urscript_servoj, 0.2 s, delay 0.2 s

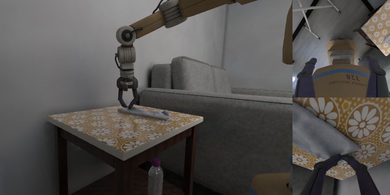R joints 103 58 -125 66 -66 -5 108, 401 -630 525, -4 -34 -94, 99 -12 0, 0, tips 0 -7 148, 0 8 149. L joints 170 -11 -104 83 -67 70 -79, 284 -10 919, 0 0 -100, 0 -100 0, 126, tips 0 75 146, 0 -74 147. Torso joints 209. Camera 386 98 650, -9 -99 -11, -100 9 3
servoj([1.7920, 1.0094, -2.1773, 1.1470, -1.1453, -0.0874, 1.8819]) # right
rq_move(255) # right
set_thumb([0.000, -0.007, 0.148]) # right
set_index([0.000, 0.008, 0.149]) # right
servoj([2.9599, -0.1857, -1.8090, 1.4412, -1.1609, 1.2276, -1.3858]) # left
rq_move(0) # left
set_thumb([0.000, 0.075, 0.146]) # left
set_index([0.000, -0.074, 0.147]) # left
set_torso([0.209])

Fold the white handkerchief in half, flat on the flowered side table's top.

servoj([1.8546, 1.0230, -2.1572, 1.2565, -1.2346, -0.1520, 1.9497]) # right
set_thumb([0.000, 0.003, 0.144]) # right
set_index([0.000, -0.006, 0.143]) # right
